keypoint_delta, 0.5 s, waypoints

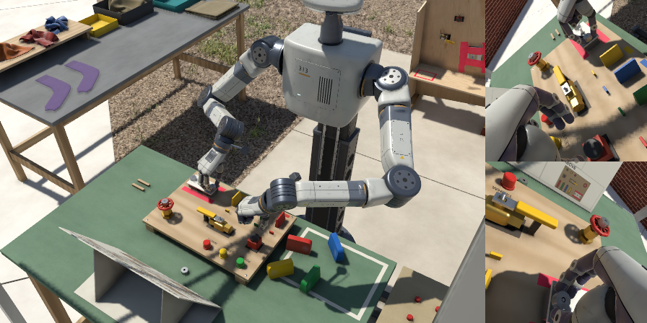R -136 1088 1137, 0 100 0, -77 0 -64, 18, tips 15 30 124, 24 62 126, 5 63 126, -10 43 56, -22 42 51. L 7 1021 897, -1 100 0, 82 1 -57, 41, tips 15 -19 124, 24 -75 126, 7 -74 125, -10 -40 66, -22 -39 60. Base. Camera 2013, -2 65 76, 100 3 0

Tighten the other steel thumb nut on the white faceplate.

R499501501470499520531499480t500497500i499504500m500503500r500499504l500499503 L500500500503500498496500503t500500500i500500500m500500500r500500500l500500500 B500500500
